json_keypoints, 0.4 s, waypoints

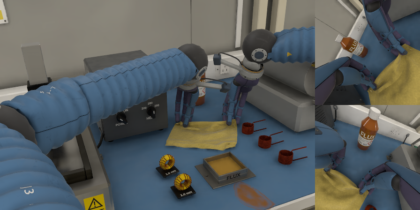R 845 -165 18, -19 37 -91, 84 -43 -34, 0, tips 13 34 143, 24 43 142, 6 47 143, -10 43 137. L 898 -53 16, 6 13 -99, -89 45 1, 0, tips 14 -31 144, 23 -44 142, 7 -44 142, -11 -42 138. Camera 144 291 463, 86 -29 -43, -35 -94 -5
{"right": {"points": [867.1, -208.9, 127.7, 836.4, -160.7, 21.7, 853.1, -169.3, 14.9], "thumb": [12.8, 34.1, 143.5], "index": [24.4, 42.5, 142.4], "middle": [5.8, 47.0, 142.9], "ring": [-10.3, 42.8, 137.3]}, "left": {"points": [890.8, -68.7, 135.2, 888.8, -48.5, 16.5, 906.6, -57.6, 16.3], "thumb": [14.3, -30.9, 144.3], "index": [22.8, -43.7, 142.2], "middle": [6.6, -44.1, 142.2], "ring": [-11.0, -42.4, 137.6]}}

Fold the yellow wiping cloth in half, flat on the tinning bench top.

{"right": {"points": [876.4, -213.9, 130.1, 834.2, -159.9, 28.8, 873.7, -180.0, 12.6], "thumb": [15.1, 20.4, 144.5], "index": [22.6, 62.3, 141.7], "middle": [5.8, 63.7, 141.5], "ring": [-9.8, 57.9, 136.8]}, "left": {"points": [900.5, -73.1, 133.1, 886.9, -47.0, 14.4, 928.1, -68.1, 14.1], "thumb": [15.3, -19.5, 144.3], "index": [22.9, -62.1, 142.0], "middle": [6.1, -61.6, 141.8], "ring": [-10.0, -61.6, 137.8]}}
